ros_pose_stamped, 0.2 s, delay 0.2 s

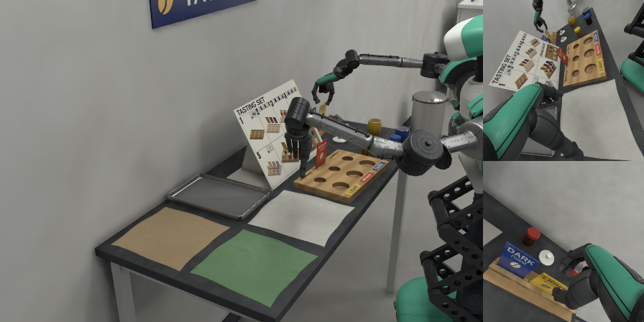R 563 -488 947, 5 -2 -100, 92 -38 5, 30, tips 15 24 124, 24 69 125, 6 69 125, -10 41 66, -21 39 59. L 595 307 1022, 0 0 -100, 0 100 0, 96, tips 15 12 123, 21 -106 124, 4 -106 125, -13 -107 122, -28 -104 102. Base. Camera 523 1688 1676, 16 -89 -42, -99 -17 -3
right_pose: {position: {x: 0.5625, y: -0.4882, z: 0.9475}, orientation: {x: 0.830, y: 0.557, z: 0.013, w: 0.023}}
right_gripper: {position: 0.0303}
right_thumb: {thumb_x: 0.0151, thumb_y: 0.0240, thumb_z: 0.1242}
right_index: {index_x: 0.0236, index_y: 0.0691, index_z: 0.1253}
right_middle: {middle_x: 0.0060, middle_y: 0.0695, middle_z: 0.1255}
right_ring: {ring_x: -0.0098, ring_y: 0.0407, ring_z: 0.0657}
right_little: {little_x: -0.0212, little_y: 0.0391, little_z: 0.0592}
left_pose: {position: {x: 0.5948, y: 0.3069, z: 1.0218}, orientation: {x: -0.002, y: 1.000, z: -0.002, w: 0.001}}
left_gripper: {position: 0.0960}
left_thumb: {thumb_x: 0.0151, thumb_y: 0.0120, thumb_z: 0.1231}
left_index: {index_x: 0.0211, index_y: -0.1057, index_z: 0.1242}
left_middle: {middle_x: 0.0040, middle_y: -0.1062, middle_z: 0.1253}
left_ring: {ring_x: -0.0125, ring_y: -0.1069, ring_z: 0.1216}
left_little: {little_x: -0.0281, little_y: -0.1044, little_z: 0.1022}
base: {forward: 0.0000, left: 0.0000, turn_left: 0.000}

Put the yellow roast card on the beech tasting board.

right_pose: {position: {x: 0.5636, y: -0.4864, z: 0.9301}, orientation: {x: 0.830, y: 0.557, z: 0.013, w: 0.024}}
right_gripper: {position: 0.0305}
right_thumb: {thumb_x: 0.0153, thumb_y: 0.0240, thumb_z: 0.1242}
right_index: {index_x: 0.0236, index_y: 0.0699, index_z: 0.1253}
right_middle: {middle_x: 0.0059, middle_y: 0.0697, middle_z: 0.1248}
right_ring: {ring_x: -0.0098, ring_y: 0.0407, ring_z: 0.0659}
right_little: {little_x: -0.0211, little_y: 0.0397, little_z: 0.0586}
